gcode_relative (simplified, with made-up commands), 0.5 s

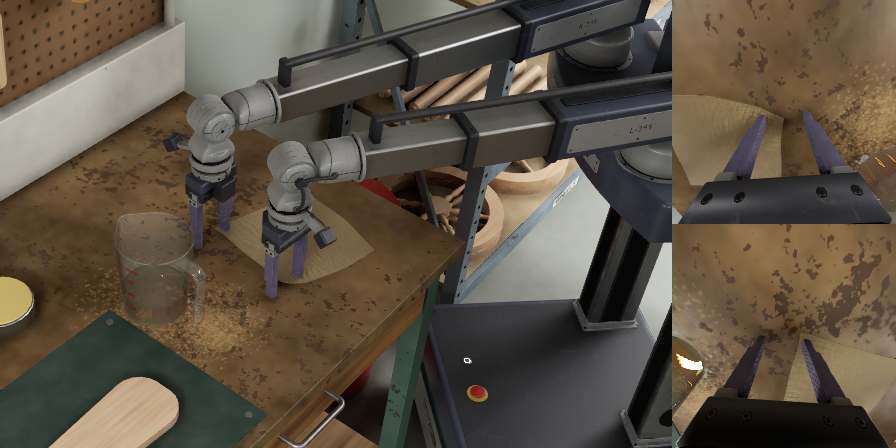R 826 190 18, -2 -1 -100, -75 -66 3, 54. L 715 312 18, -2 -2 -100, 75 67 -3, 54. Camera 949 1609 1287, -17 -74 -65, -98 15 9

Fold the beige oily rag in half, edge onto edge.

T1 G91 G1 X-2.3 Y-2.2 Z1.5 A0.0 B0.1 C-1.0 S54.0
T2 G91 G1 X-1.1 Y-2.6 Z1.5 A0.0 B0.0 C-1.0 S54.1
